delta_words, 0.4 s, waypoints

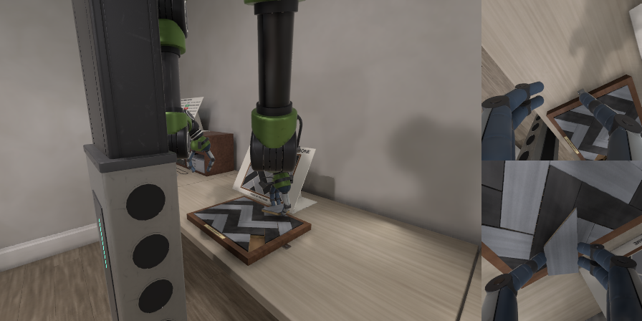R 148 369 824, 1 98 21, -31 -19 93, 43, tips 0 -30 145, 12 30 147, -12 30 146. L -191 265 1037, -3 100 -1, 100 3 7, 52, tips 0 35 145, 12 -34 146, -12 -34 146. Base. Camera 1235, 0 21 98, 100 1 0

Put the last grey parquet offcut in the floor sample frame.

R left 51 up 1 near 48 tipnear 7 ccw 29 tipright 2 close 15t500508498i500492499m500494499 L right 0 open 1t500499500i500500500m500500500 B500500500
